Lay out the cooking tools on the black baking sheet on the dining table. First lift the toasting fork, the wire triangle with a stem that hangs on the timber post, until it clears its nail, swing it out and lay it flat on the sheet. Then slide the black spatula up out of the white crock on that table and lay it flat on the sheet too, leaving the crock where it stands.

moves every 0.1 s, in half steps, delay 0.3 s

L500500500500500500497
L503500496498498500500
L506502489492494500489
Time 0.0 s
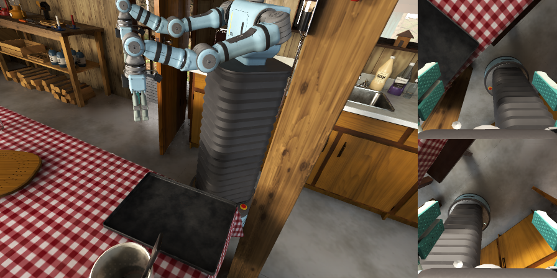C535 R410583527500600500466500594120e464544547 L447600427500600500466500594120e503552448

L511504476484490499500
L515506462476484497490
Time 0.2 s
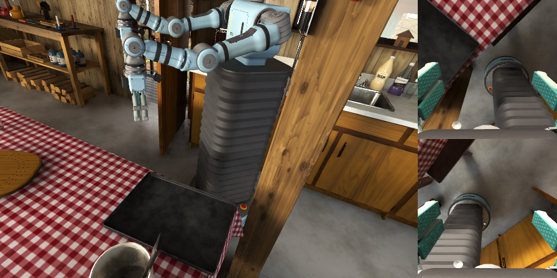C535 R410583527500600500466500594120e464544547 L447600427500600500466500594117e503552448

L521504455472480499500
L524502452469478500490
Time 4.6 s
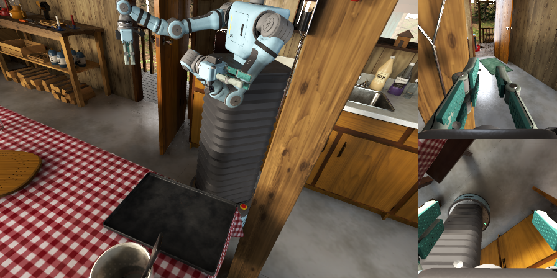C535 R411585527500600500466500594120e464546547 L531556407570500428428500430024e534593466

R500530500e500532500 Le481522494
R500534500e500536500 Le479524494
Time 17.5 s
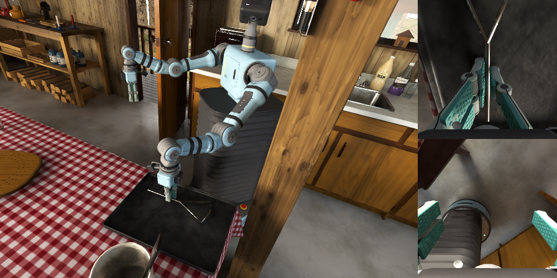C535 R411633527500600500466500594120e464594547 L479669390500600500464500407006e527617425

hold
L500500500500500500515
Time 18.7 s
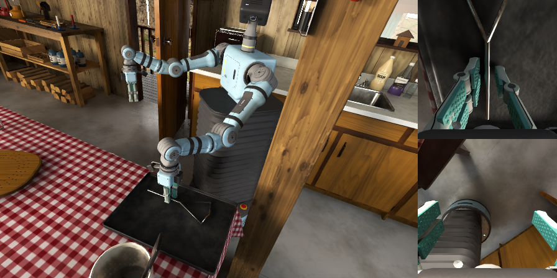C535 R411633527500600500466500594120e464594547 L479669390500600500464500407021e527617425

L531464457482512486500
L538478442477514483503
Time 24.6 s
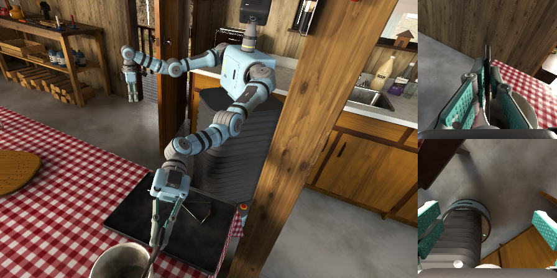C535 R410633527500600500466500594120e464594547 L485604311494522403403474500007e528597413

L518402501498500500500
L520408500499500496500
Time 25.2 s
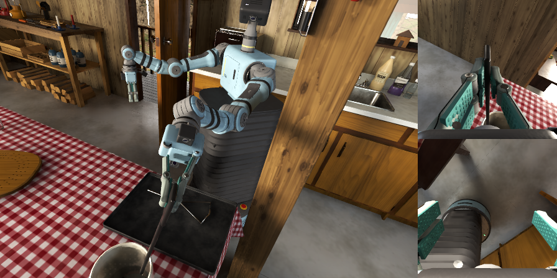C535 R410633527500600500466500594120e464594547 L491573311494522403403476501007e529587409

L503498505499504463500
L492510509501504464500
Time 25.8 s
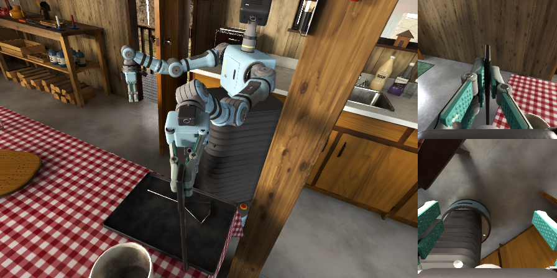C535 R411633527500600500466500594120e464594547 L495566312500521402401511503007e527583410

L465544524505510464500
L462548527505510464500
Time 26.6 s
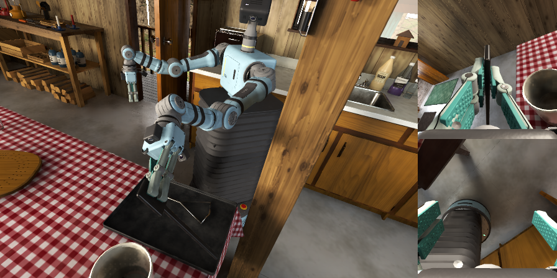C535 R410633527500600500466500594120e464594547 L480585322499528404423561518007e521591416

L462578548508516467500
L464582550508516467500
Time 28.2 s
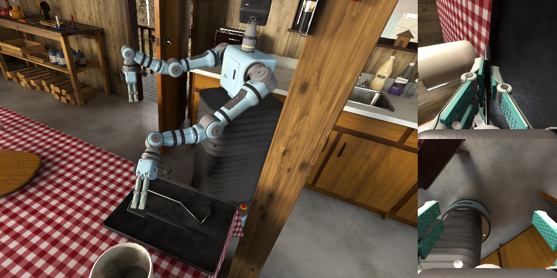C535 R410633527500600500466500594120e464594547 L457657369493554416514584553007e515619443

hold
L500498500
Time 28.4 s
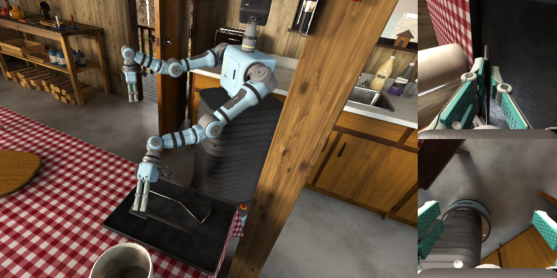C535 R410633527500600500466500594120e464594547 L457663372493556417518582554007e515619444

hold
hold
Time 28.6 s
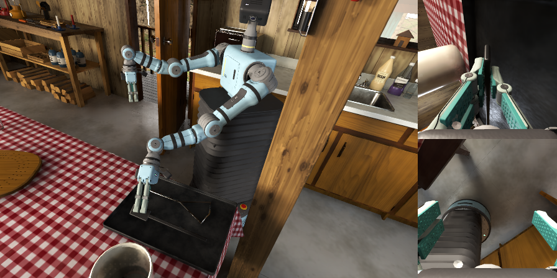C535 R410633527500600500466500594120e464594547 L457665372493556418518582555007e514619444

L500502500
L500506500
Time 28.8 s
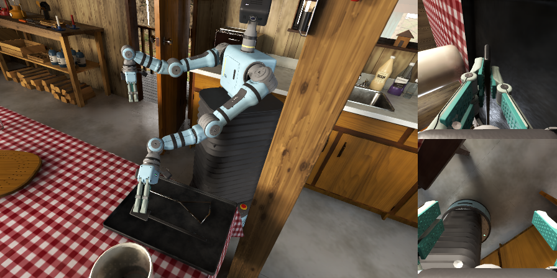C535 R410633527500600500466500594120e464594547 L457665372492557418518582555007e514619444

L500510500
L500510500
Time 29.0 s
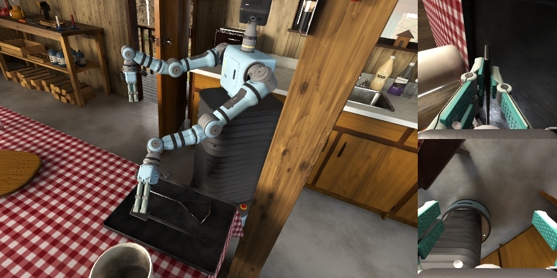C535 R410633527500600500466500594120e464594547 L457665372492557418518582555007e514619444

L500508500
L500508502
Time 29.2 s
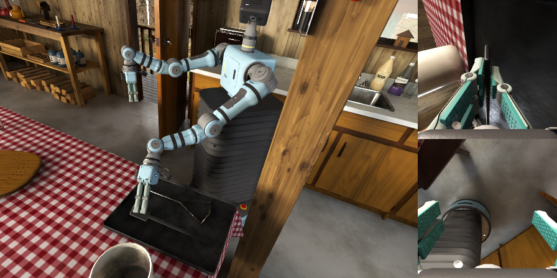C535 R410633527500600500466500594120e464594547 L457666372492557418518582555007e514618444

L500510502
L500498500
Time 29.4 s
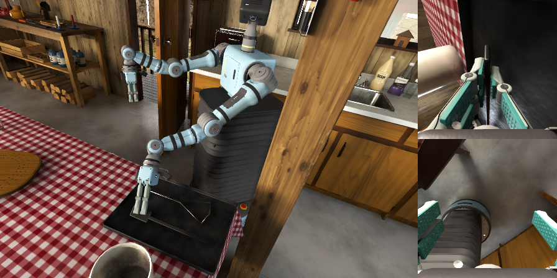C535 R410633527500600500466500594120e464594547 L457667371492556418518582554007e513617444

hold
hold
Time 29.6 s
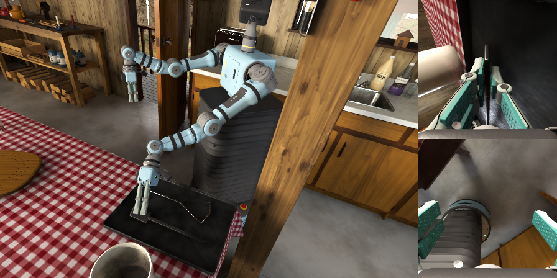C535 R411633527500600500466500594120e464594547 L457668372492556417518582554007e513616444

hold
hold
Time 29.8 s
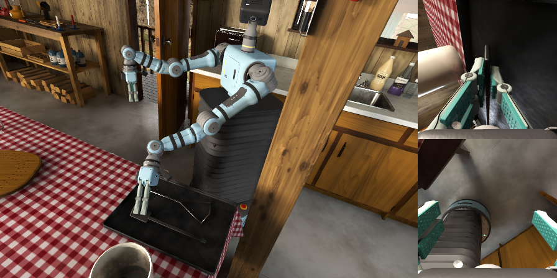C535 R411633527500600500466500594120e464594547 L457668372492556417518582554007e513616444

hold
L500494498500500500514
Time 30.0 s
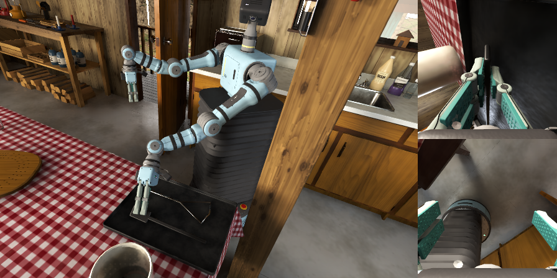C535 R410633527500600500466500594120e464594547 L457667371492557418518582555007e513617444

L499490494
hold
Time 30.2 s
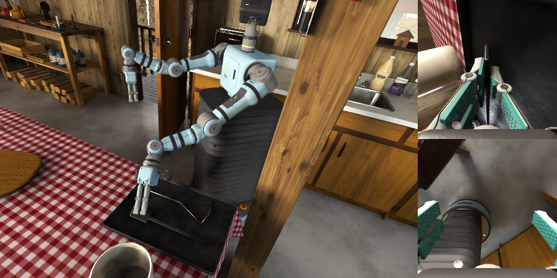C535 R410633527500600500466500594120e464594547 L457667372492557418518582555007e513617444

hold
hold
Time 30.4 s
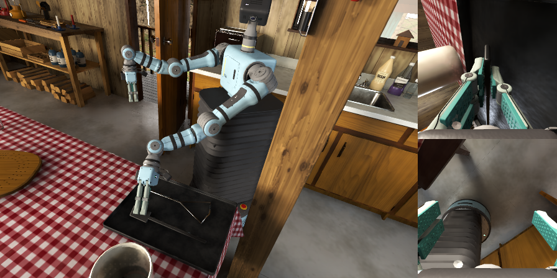C535 R410633527500600500466500594120e464594547 L457667371492557418518582555011e513617443

hold
hold
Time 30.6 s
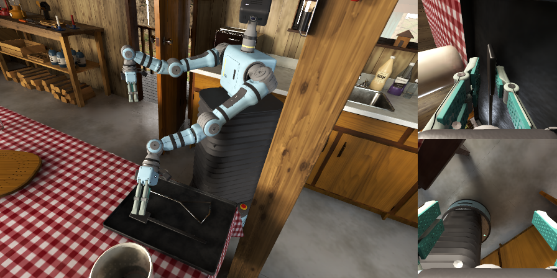C535 R410633527500600500466500594120e464594547 L457666371492557418518582555021e513617443

L499496506
L500490512
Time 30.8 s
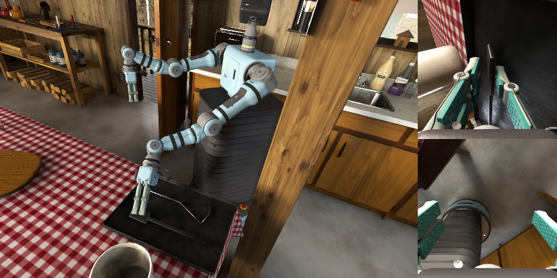C535 R410633527500600500466500594120e464594547 L457666371492557418518582555021e513617443

L502486521
L505484527498500500504
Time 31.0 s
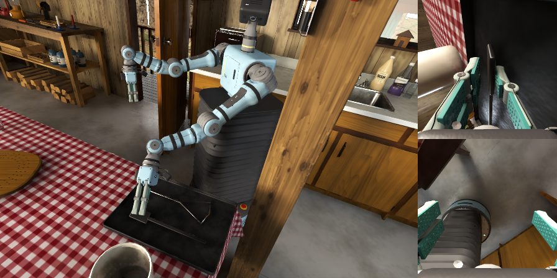C535 R410633527500600500466500594120e464594547 L457666371492557418518582555021e513617443

L505476529
L505468527498498498505
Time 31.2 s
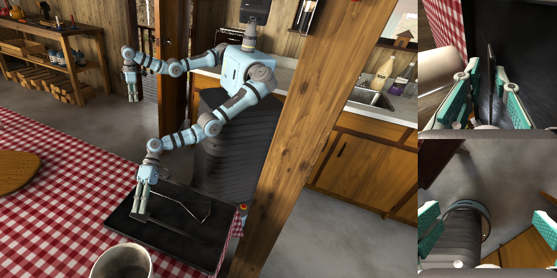C535 R410633527500600500466500594120e464594547 L457665372492557418518582555021e514618444

L503456525
L502442523500498500507
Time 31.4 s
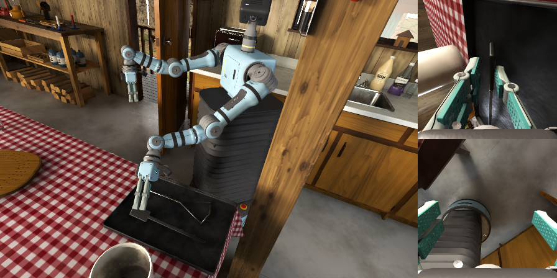C535 R410633527500600500466500594120e464594547 L457663375492557418518582555022e516622446

L502436519
L503434515498498500505
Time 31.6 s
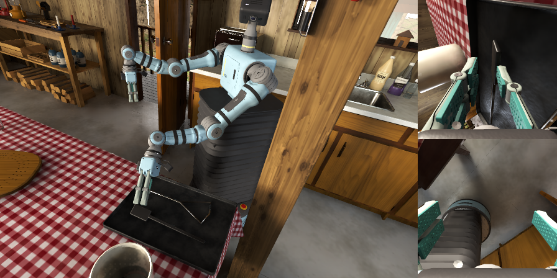C535 R410633527500600500466500594120e464594547 L457660378492556418518582554027e517624448

L501442506
L500458500
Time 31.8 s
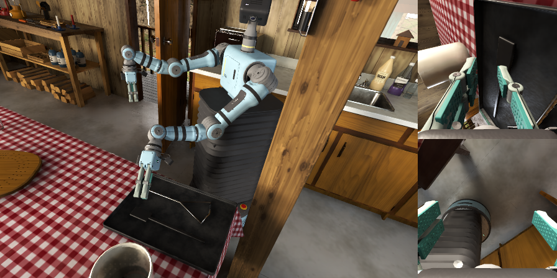C535 R410633527500600500466500594120e464594547 L457654381492557418518582555034e518625450

L500476500
L500492500500500498500
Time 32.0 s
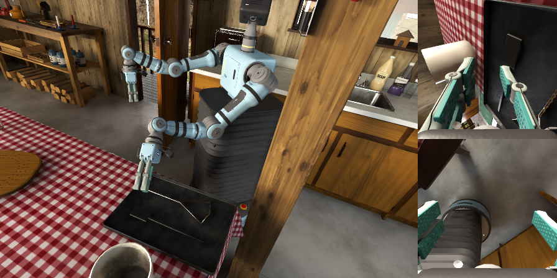C535 R410633527500600500466500594120e464594547 L458647383492556418518582555040e517625451

hold
hold
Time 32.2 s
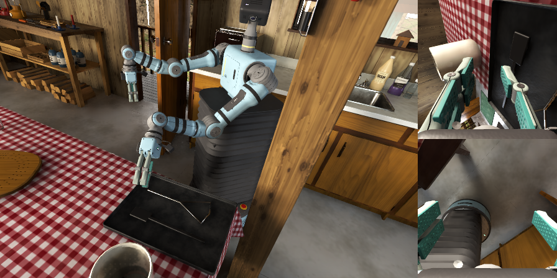C535 R411633527500600500466500594120e464594547 L458642383493556418518582554039e516624451

hold
hold
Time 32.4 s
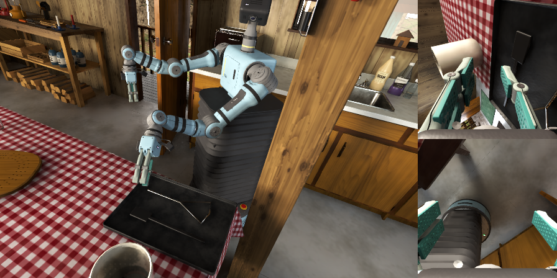C535 R410633527500600500466500594120e464594547 L458641383493556418518582555039e516624451

hold
hold
hold
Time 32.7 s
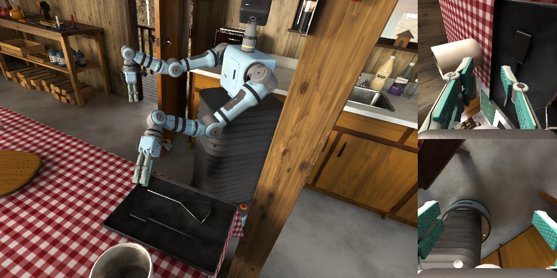C535 R410633527500600500466500594120e464594547 L458641383493556418519582555039e516624451

hold
hold
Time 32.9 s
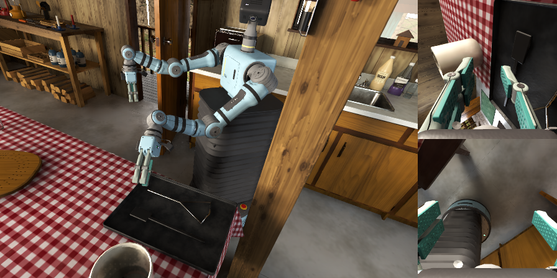C535 R410633527500600500466500594120e464594547 L458641383493556418519582554039e516624451

hold
hold
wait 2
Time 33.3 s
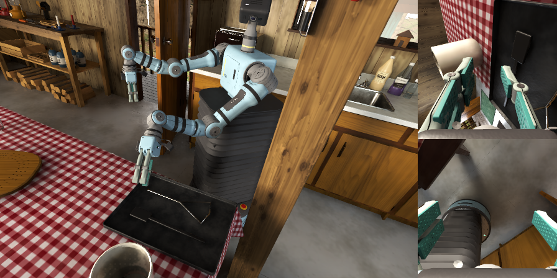C535 R410633527500600500466500594120e464594547 L458641383493556418519582554039e516624451

hold
hold
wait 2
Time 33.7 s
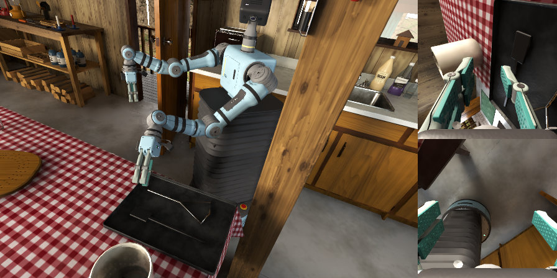C535 R410633527500600500466500594120e464594547 L458641383493556418519582554039e516624451

done
